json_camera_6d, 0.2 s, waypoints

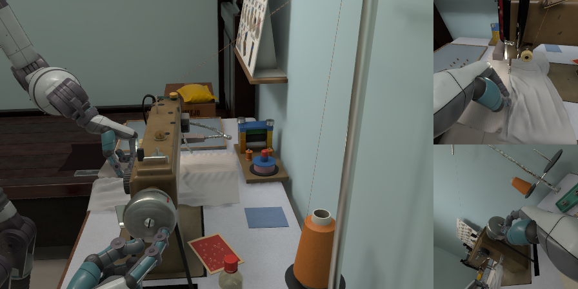R -154 158 646, 0 -49 87, 100 -2 -2, 0, tips 44 96 117, 39 130 152, 7 50 81. L -251 73 1128, 18 98 -7, -88 13 -46, 0, tips 22 -46 153, 25 -67 154, 9 -54 91. Base. Camera 547, -2 -91 -41
{"right": {"position": [-0.154, 0.158, 0.646], "rotation": [-0.028, -0.874, -0.485, 1.000, -0.023, -0.017], "gripper": 0.000, "thumb": [0.044, 0.096, 0.117], "index": [0.039, 0.130, 0.152], "middle": [0.007, 0.050, 0.081]}, "left": {"position": [-0.251, 0.073, 1.128], "rotation": [0.440, -0.140, -0.887, -0.880, 0.130, -0.457], "gripper": 0.000, "thumb": [0.022, -0.046, 0.153], "index": [0.025, -0.067, 0.154], "middle": [0.009, -0.054, 0.091]}, "base": [0.000, 0.000, 0.000]}

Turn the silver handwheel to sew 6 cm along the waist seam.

{"right": {"position": [-0.163, 0.116, 0.644], "rotation": [-0.017, -0.887, -0.462, 0.998, -0.043, 0.047], "gripper": 0.001, "thumb": [0.044, 0.095, 0.117], "index": [0.036, 0.121, 0.154], "middle": [0.007, 0.050, 0.081]}, "left": {"position": [-0.251, 0.076, 1.131], "rotation": [0.442, -0.140, -0.886, -0.879, 0.127, -0.459], "gripper": 0.000, "thumb": [0.021, -0.046, 0.153], "index": [0.024, -0.070, 0.155], "middle": [0.009, -0.054, 0.091]}, "base": [0.000, 0.000, 0.000]}
